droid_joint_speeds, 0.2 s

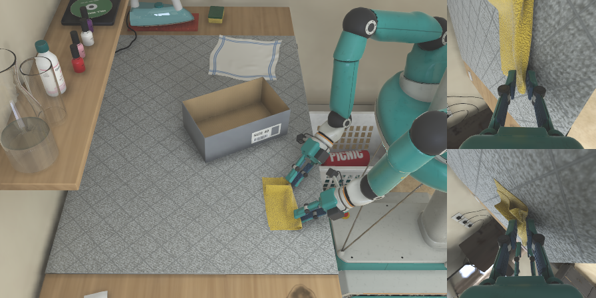R joints -29 73 108 1 -44 94, 515 171 26, 60 55 -58, -68 -3 -73, 16. L joints 30 46 131 -17 -46 -110, 504 305 25, 73 -6 -68, -68 -4 -73, 18. Torso joints 537. Camera 738 1081 1151, 0 -68 -74, -100 0 1

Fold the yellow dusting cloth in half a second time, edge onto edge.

[0.00, 0.00, 0.00, 0.00, 0.00, 0.00, 0.80, 0.00, -0.01, 0.01, 0.00, 0.00, 0.00, 0.81, 0.000]
